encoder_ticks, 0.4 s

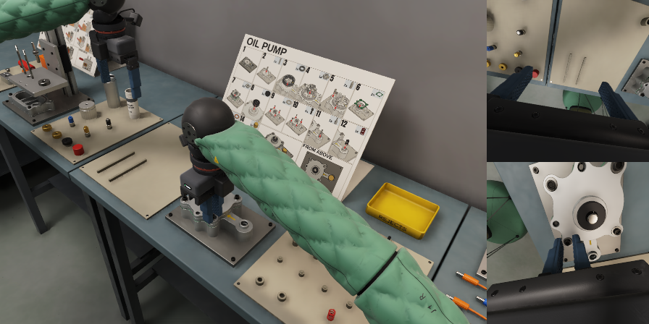R joints 81 30 -73 118 -92 105 -3, 628 -5 851, 0 -1 -100, 100 -1 0, 16. L joints 99 62 -79 110 100 -106 50, 699 361 983, -1 0 -100, 0 -100 0, 110. Torso joints 457. Base. Camera 251 -380 1388, 62 50 -61, 64 -77 3
2964,2393,1222,3393,999,3245,2012,16,3173,2751,1144,3300,3187,845,2619,110,457,0,0,2048

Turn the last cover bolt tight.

2966,2396,1221,3393,1002,3239,1692,16,3173,2751,1144,3300,3187,845,2619,110,457,0,0,2048
